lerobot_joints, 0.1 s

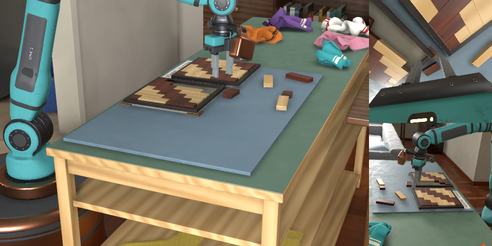R joints 0 9 97 0 75 44, 741 -3 70, 0 0 -100, 69 72 0, 45. Camera 938 -1744 612, -17 91 -38, 98 18 -1
{"j1.pos": 0.2, "j2.pos": 9.0, "j3.pos": 96.6, "j4.pos": -0.1, "j5.pos": 74.5, "j6.pos": 43.6, "grip.pos": 41}

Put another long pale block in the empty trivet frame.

{"j1.pos": -2.1, "j2.pos": 13.4, "j3.pos": 90.8, "j4.pos": 0.0, "j5.pos": 75.9, "j6.pos": 58.9, "grip.pos": 41}
